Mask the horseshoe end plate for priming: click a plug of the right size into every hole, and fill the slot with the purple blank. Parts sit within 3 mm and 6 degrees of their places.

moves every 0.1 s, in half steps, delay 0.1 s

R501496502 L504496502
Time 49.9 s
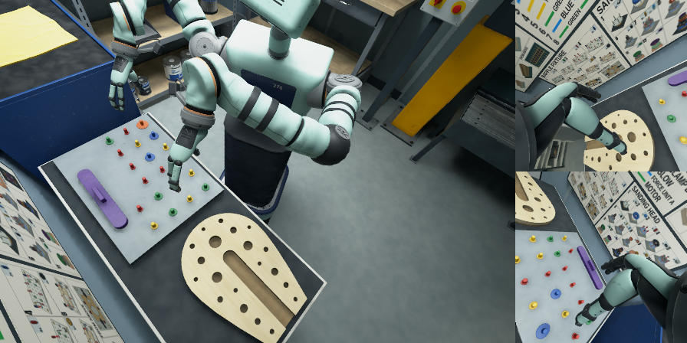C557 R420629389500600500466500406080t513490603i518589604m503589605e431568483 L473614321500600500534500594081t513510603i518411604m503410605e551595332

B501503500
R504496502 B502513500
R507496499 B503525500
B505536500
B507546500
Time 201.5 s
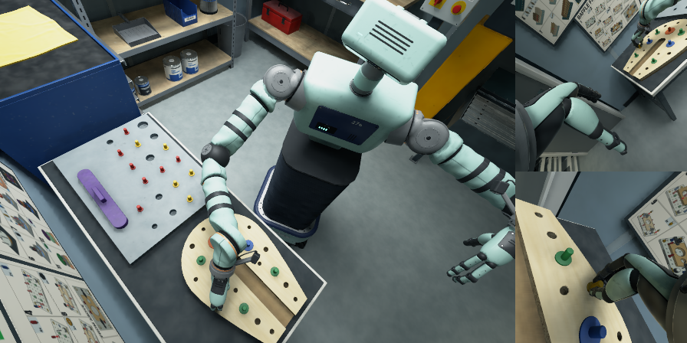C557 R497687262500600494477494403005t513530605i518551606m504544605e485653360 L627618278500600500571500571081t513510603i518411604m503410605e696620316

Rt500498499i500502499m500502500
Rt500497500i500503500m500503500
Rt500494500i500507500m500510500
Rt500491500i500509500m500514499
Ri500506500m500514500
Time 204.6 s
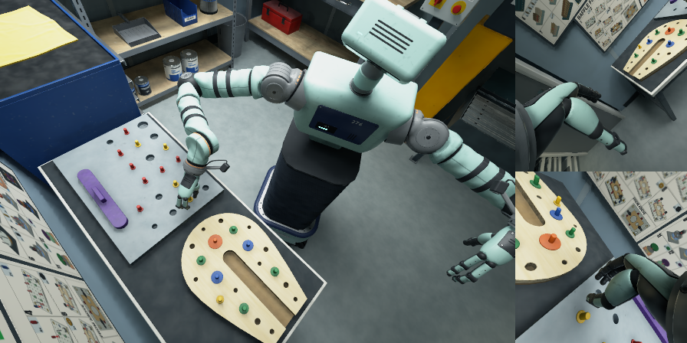C557 R467675331500600499451499413028t512519604i518560605m504560605e458638422 L627618279500600500571500571081t513510603i518411604m503410605e696621316

R482532542503504500500
R491528525
R497520510
R502510503
hold
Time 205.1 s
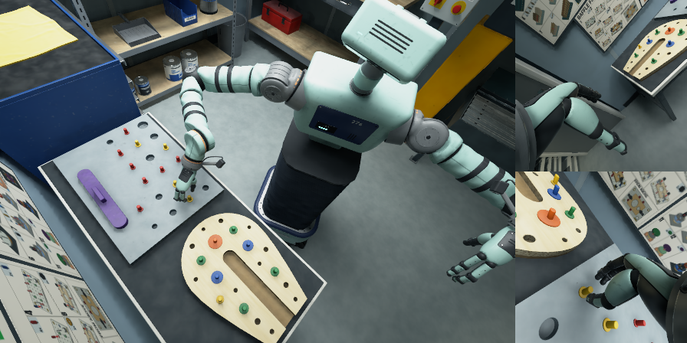C557 R464682338500600500449500414028t512519604i518560605m504560605e460638432 L627618278500600500571500571081t513510603i518411604m503410605e696621316

hold
hold
hold
hold
R500498500
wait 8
R501502502
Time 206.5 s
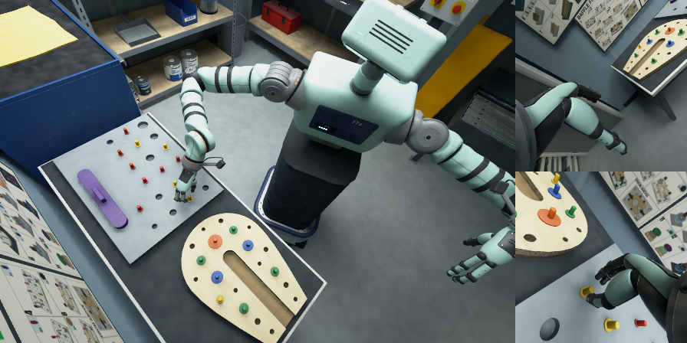C557 R464682338500600501449501414028t512519604i518560605m504560605e461639431 L627618278500600500571500571081t513510603i518411604m503410605e696621316

R501506502
R501510502
R501516502
R500516503
R500514503
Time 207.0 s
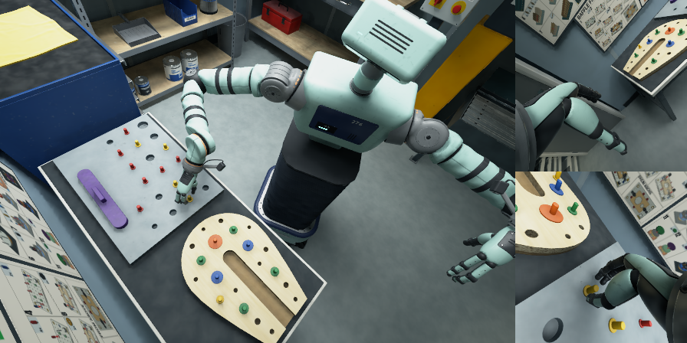C557 R464686338500600501449501414028t512519604i518560605m504560605e461641431 L627618278500600500571500571081t513510603i518411604m503410605e696621316

R500510503
R501504502
R501500502
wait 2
Rt500503500i500497500m500497500
Rt500505500i500495500m500495500
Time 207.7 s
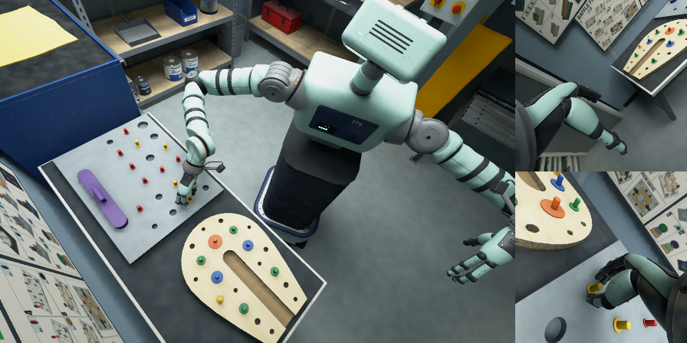C557 R464688338500600501449501414027t512520604i518559605m504559605e462643432 L627618278500600500571500571081t513510603i518411604m503410605e696621316

Ri500495500m500495500
Rt500504500i500494500m500495500
Rt500504500i500494500m500495500
Ri500494500m500495500
Rt500504500i500494500m500494500
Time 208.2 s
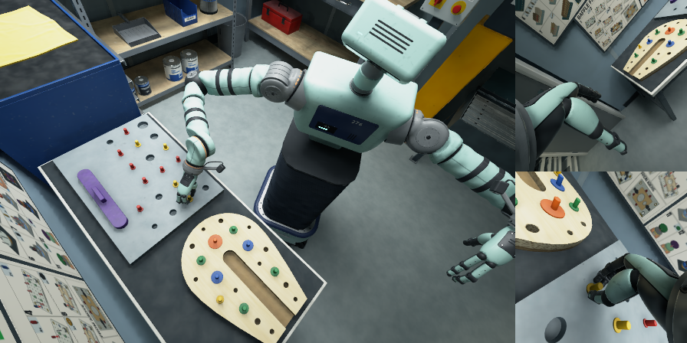C557 R464688338500600501449501414012t513526604i518550606m504551606e462643432 L627618278500600500571500571081t513510603i518411604m503410605e696621316

Rt500504500i500494500m500494500
Rt500504500i500494500m500494500
Rt500499500i499499499m500494499
Rt501504499i499495498m500499499
Rt501507498i499495498
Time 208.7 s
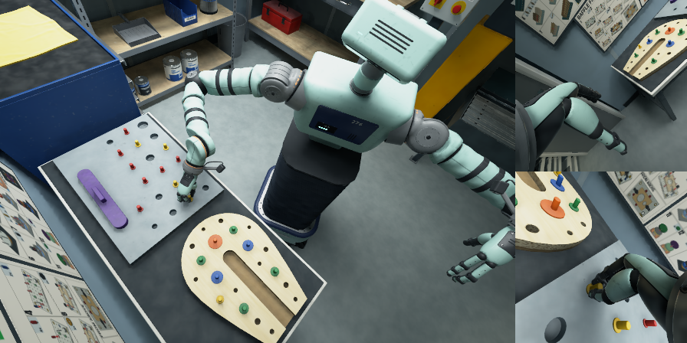C557 R464688338500600501449500414006t512526605i518546606m504544606e462643432 L627618278500600500571500571081t513510603i518411604m503410605e696621316

hold
Rt501508498i500494498m500499499
hold
hold
R500492503
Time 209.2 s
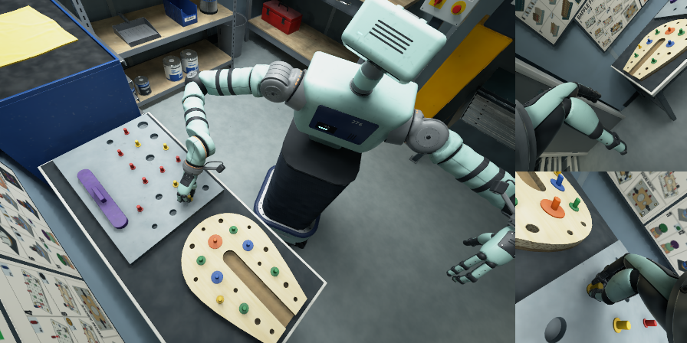C557 R464688338500600501449501414005t512528605i518546606m503546605e462643432 L627618278500600500571500571081t513510603i518411604m503410605e696621316

R500484503
R501480502
R501478502
R500472500
R502464499
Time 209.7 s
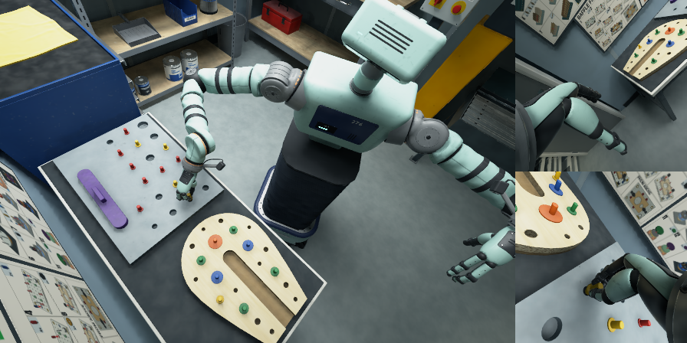C557 R464684338500600501449501414005t512528605i519546606m503545605e461640432 L627618278500600500571500571081t513510603i518411604m503410605e696621316

R507456492
R515450483500498500500e489484473
R527454463500494500500
R539466443500492500500
R550478428499490498500
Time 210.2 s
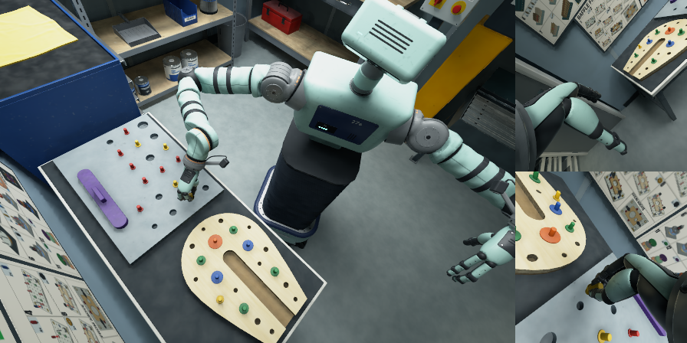C557 R468673332500600501451500413005t512528605i519546606m503545605e458635425 L627618279500600500571500571081t513510603i518411604m503410605e696621316

R555488421499490498500t501508498i499494498
R557494420500490500500t501509497i499493497
R558494419499488498500
R560494417497488500500t501509497m500498499e533538400
R560494417497488500500e540534402
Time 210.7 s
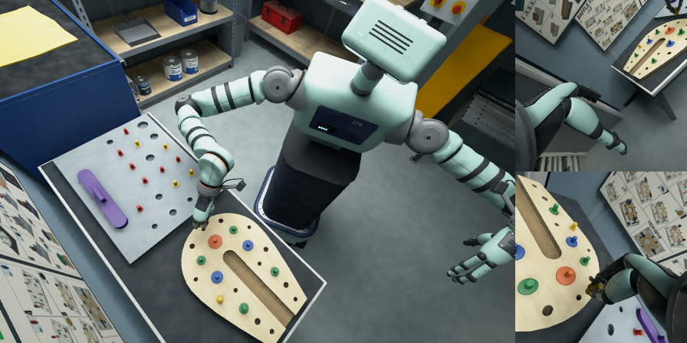C557 R483671309500600501460501408004t512529604i519546606m503546605e460643399 L627618278500600500571500571081t513510603i518411604m503410605e696620316

R560496417497488500500
R558500416497488500500
R558500419499488498500
R558498421499490498500
R556498423497490500500
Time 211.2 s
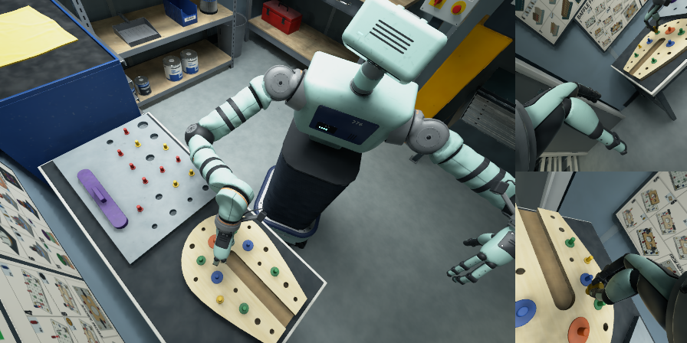C557 R499671286501600501470501404004t512529604i519545606m503546605e471648373 L627618278500600500571500571081t513510603i518411604m503410605e696620316

R555498424497488500500
R558500421497488500500
R559502420497490500500
R558504421497490500500
R553508425497490500500
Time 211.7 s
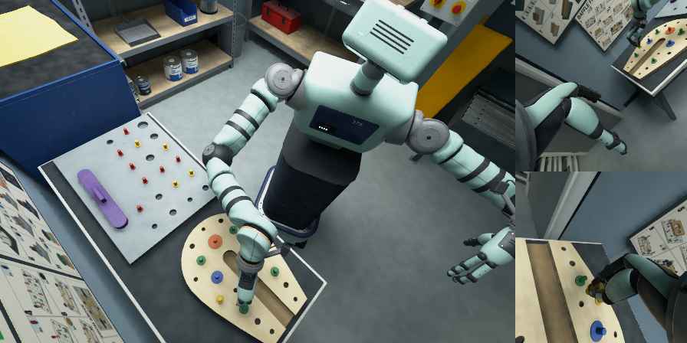C557 R515671263500600501480501402003t512529604i519545605m503546605e488645353 L627618278500600500571500571081t513510603i518411604m503410605e696620316

R546516436497490500500
R536526449497492500500
R521532468
R509536485
R500530497
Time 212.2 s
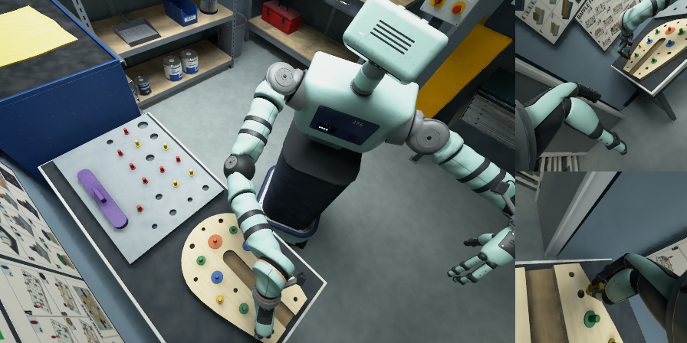C557 R525679248500600501487501401003t512529604i519545605m503546605e505641341 L627618278500600500571500571081t513510603i518411604m503410605e696620316

R500518503t502507498i499494498
R498508504t502506499i499495499m500498500
hold
hold
Ri499494498
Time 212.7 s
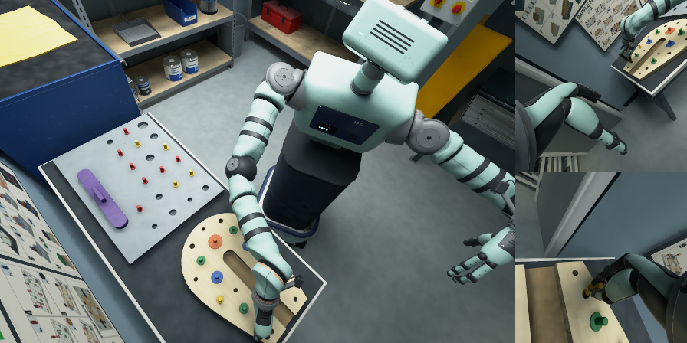C557 R525682248500600500487500401004t513529605i519545606m503546606e506642342 L627618278500600500571500571081t513510603i518411604m503410605e696620316

hold
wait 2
R498496507t501507498
Rm501498499
hold
hold
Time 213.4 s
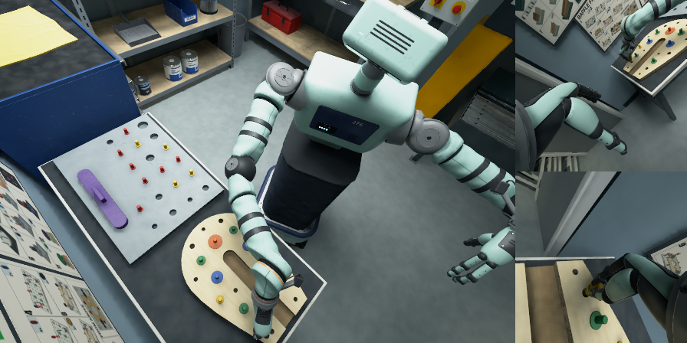C557 R525682248500600500487500401004t513529605i518545606m503546606e505643342 L627618278500600500571500571081t513510603i518411604m503410605e696620316

hold
R500496503i499495498
hold
hold
hold
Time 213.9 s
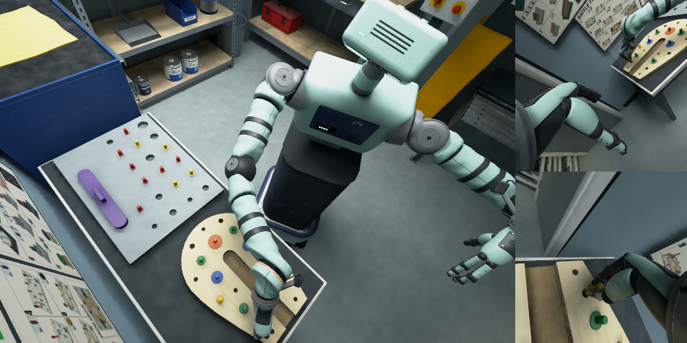C557 R525682248500600500487500401004t513529605i518545606m504546606e505642342 L627618278500600500571500571081t513510603i518411604m503410605e696620316

R498498501
R497500500
R497502502
R498504504
R499508506
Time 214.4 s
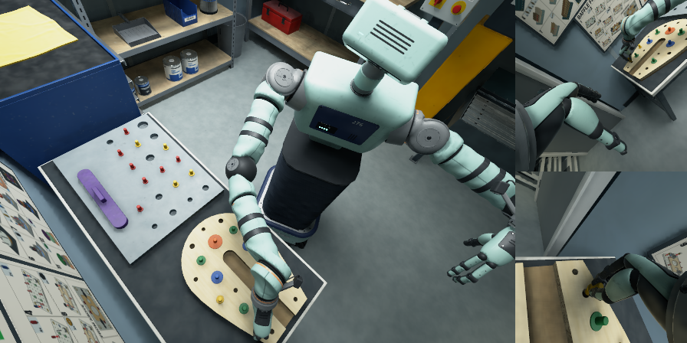C557 R525683248500600500487500401004t513529605i518545606m504546606e506643342 L627618278500600500571500571081t513510603i518411604m503410605e696620316

R499510506
R498512504
R498512504
R498506504
R497502502
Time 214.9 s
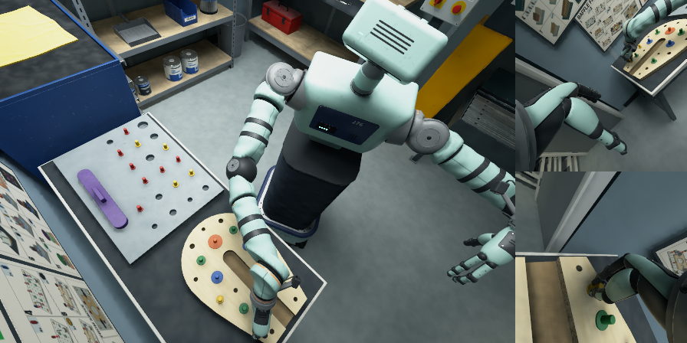C557 R525687248500600500487500401004t513529605i518545606m504546606e506644343 L627618278500600500571500571081t513510603i518411604m503410605e696620316

hold
R498500504
hold
Rt501508497i499494498
Rt501510497m500497499
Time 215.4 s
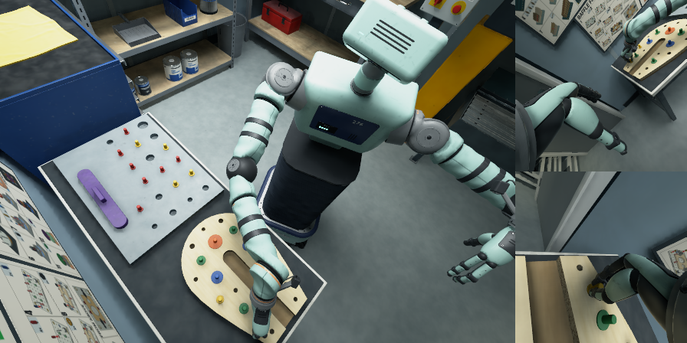C557 R525687248500600500487500401004t513529605i518545606m504546606e506644343 L627618278500600500571500571081t513510603i518411604m503410605e696620316

hold
Rt501510497m500498499
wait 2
R497500502
R497502502
R495504504
R494506502
hold
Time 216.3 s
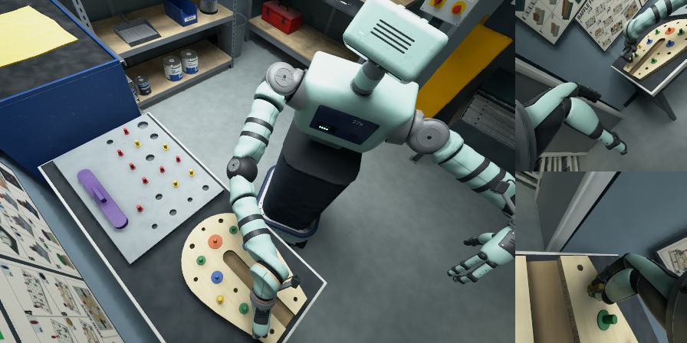C557 R525687248500600500487500401003t513529605i518545606m504545605e506644343 L627618279500600500571500571081t513510603i518411604m503410605e696620316

hold
R496502501
R496500501
R497496502
R497492502
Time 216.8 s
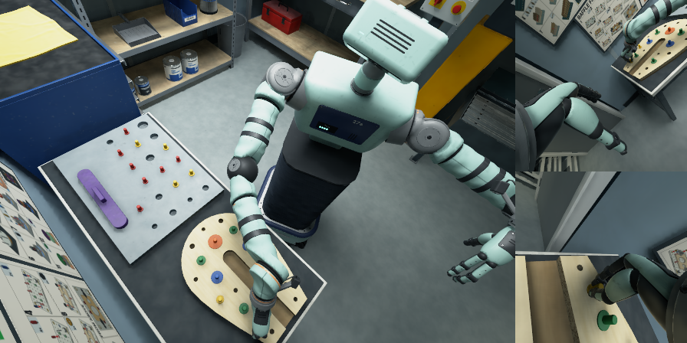C557 R525687248500600500487500401004t513528605i518544606m504545605e506644342 L627618278500600500571500571081t513510603i518411604m503410605e696620316

R497492502
R497492502
Rt499510497
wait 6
Rt500508498i499496499m500499500
Rt500503499i500499499
Rt500499500i500501500m500501500
Rt500499500
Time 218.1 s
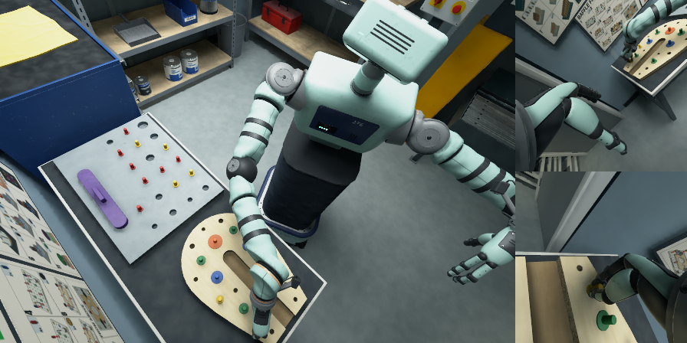C557 R525687248500600500487500401005t513527605i518545606m503545606e506644342 L627618278500600500571500571081t513510603i518411604m503410605e696620316

Rt500499500i500502500m500502500
Rt500498500i500502500m500503500
Rt500496500i500506500m500507500
Rt500491499i500513499m500512499
Rt500493499
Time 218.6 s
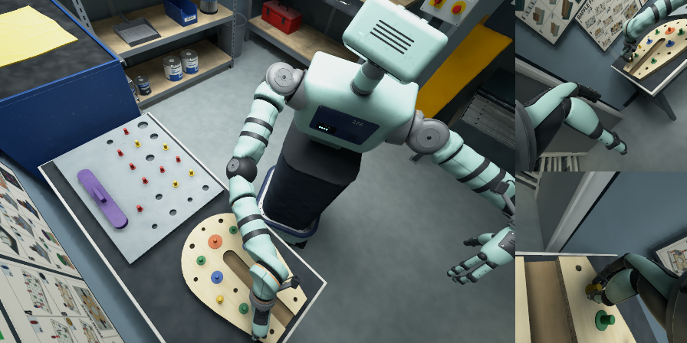C557 R524687248500600500487500401014t513523605i518550606m503551605e506644342 L627618278500600500571500571081t513510603i518411604m503410605e696620316

Rt500497500m500507500
hold
Rt500501500
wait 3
R500486503
R500476503
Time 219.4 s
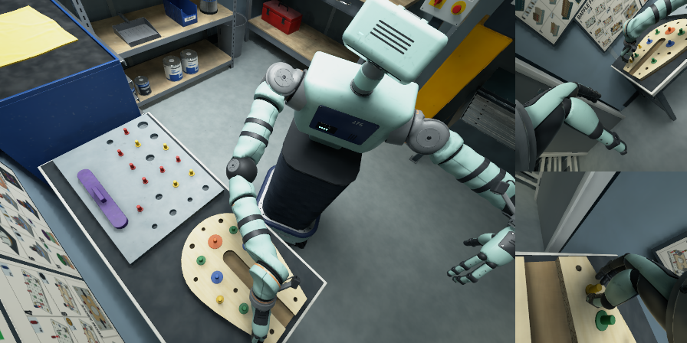C557 R524686248500600500487500401028t513519604i518560605m503560605e506644342 L627618278500600500571500571081t513510603i518411604m503410605e696620316

R499466506
R499458508
R488454520500502500500
R474456538500504500500
R457468559500508500500e440510534
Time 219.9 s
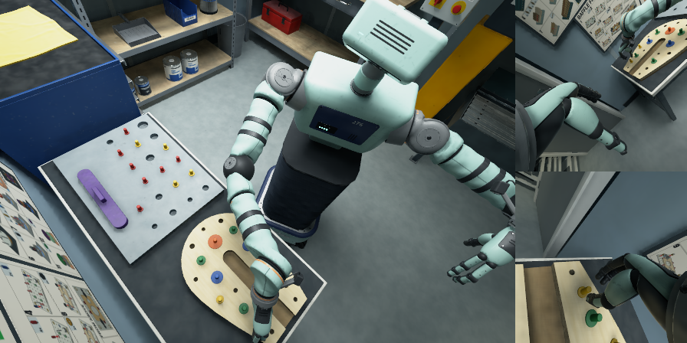C557 R523677251500600500486500401028t513519604i518560605m503560605e500643345 L627618278500600500571500571081t513510603i518411604m503410605e696620316

R449482574500510500500
R445492582502510499500
R442498584503512500500
R439502584503512500500
R436504581502512499500
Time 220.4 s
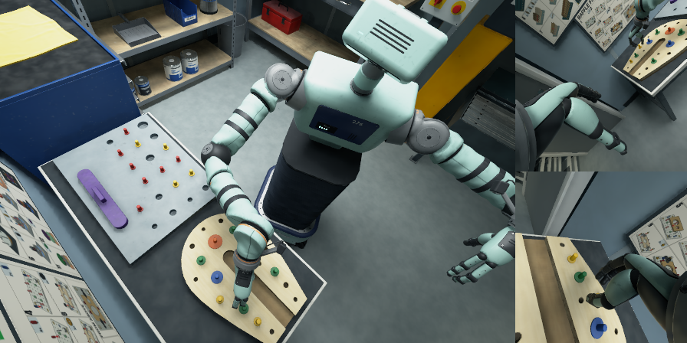C557 R510673269500600499477499403028t513519604i518560605m503560605e485648357 L627618278500600500571500571081t513510603i518411604m503410605e696620316

R438502579502512499500
R439498581503512500500
R440494585503512500500
R440494585502512499500
R440498585502514499500
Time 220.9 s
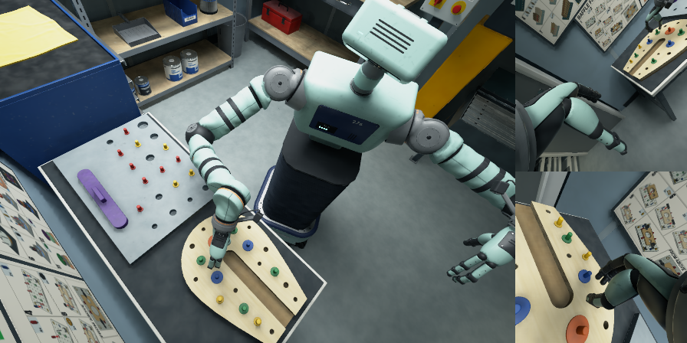C557 R493674291500600499466499406028t513519604i518560605m503560605e470649378 L627618278500600500571500571081t513510603i518411604m503410605e696620316

R439500584503514500500
R442500581503512500500
R445500582502512499500
R445498582502512499500
R442496581503512500500
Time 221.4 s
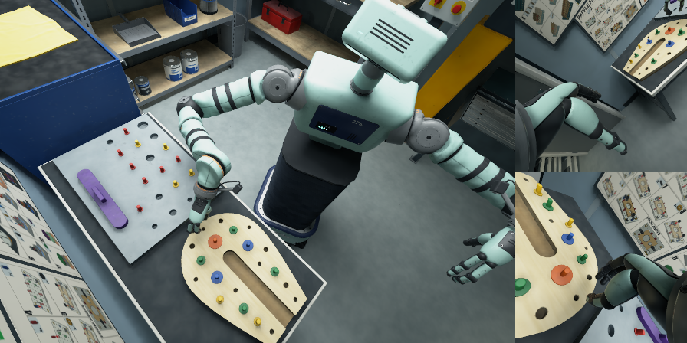C557 R478674313500600499455500410028t513519604i518560605m503560605e460644403 L627618278500600500571500571081t513510603i518411604m503410605e696621316

R439500584503512500500
R438502587500512500500
R439502584500512500500e507458589
R439502578501512502500e513474579
R446506573501512502500e517490570
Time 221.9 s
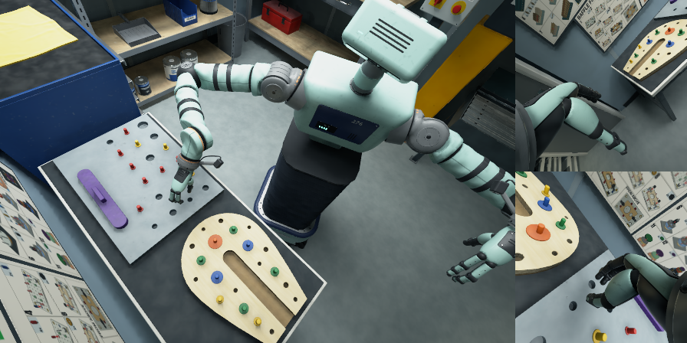C557 R461674336501600500446500416028t513519604i518560605m503560605e458631429 L627618279500600500571500571081t513510603i518411604m503410605e696621316

R455512566503512500500
R467522552503508500500
R476528537501506502500
R486528521
R496522508
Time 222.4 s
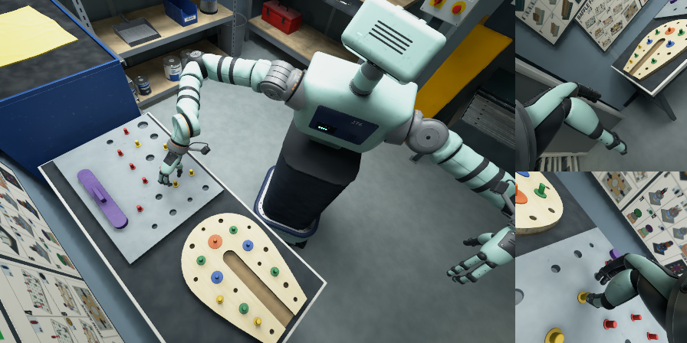C557 R450679351500600500439501421028t513519604i518560605m503560605e463633444 L627618278500600500571500571081t513510603i518411604m503410605e696621316

R501512502500500500500
hold
hold
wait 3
R503496500
hold
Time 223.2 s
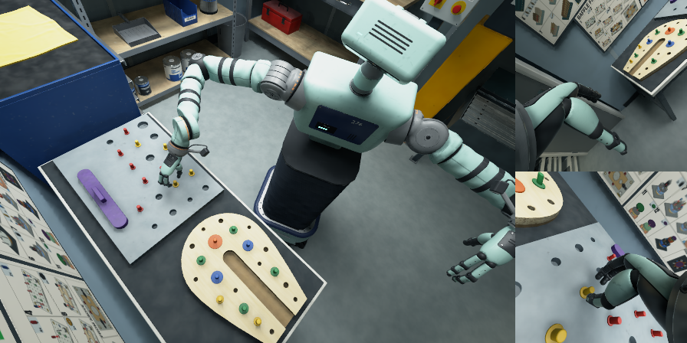C557 R450683352500600500439501421028t513519604i518560605m503560605e464635445 L627618278500600500571500571081t513510603i518411604m503410605e696621316

hold
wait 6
R500500503
R498506504
R501510504
R501512504
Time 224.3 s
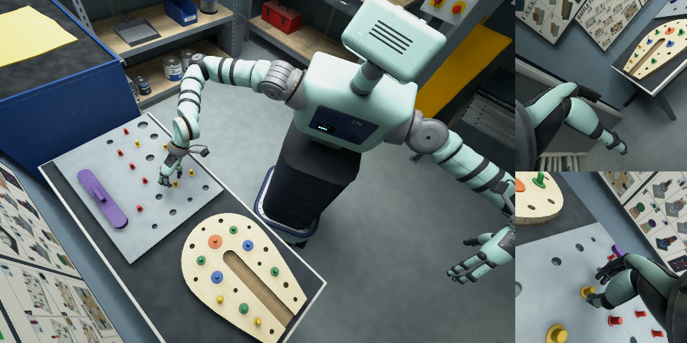C557 R449684352500600500439501421028t513519604i518560605m503560605e465636445 L627618278500600500571500571081t513510603i518411604m503410605e696621316

R501514502
R501512502
R501508502
R501506502
hold
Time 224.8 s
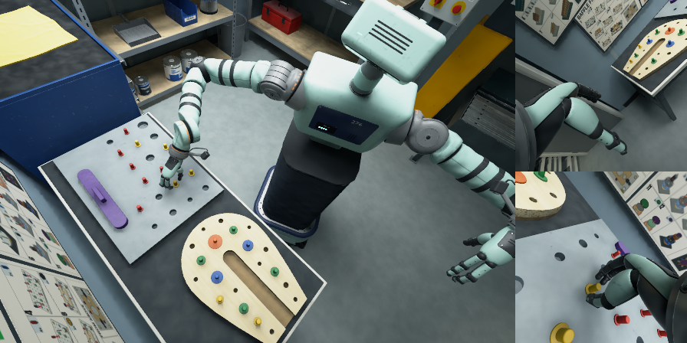C557 R450688352500600500439501421028t513519604i518560605m503560605e465638445 L627618278500600500571500571081t513510603i518411604m503410605e696621316

hold
Rt500503500i500499500m500497500
Rt500505500i500496500m500495500
Rm500495500
Rt500504500i500496500m500495500
Rt500504500i500496500m500495500
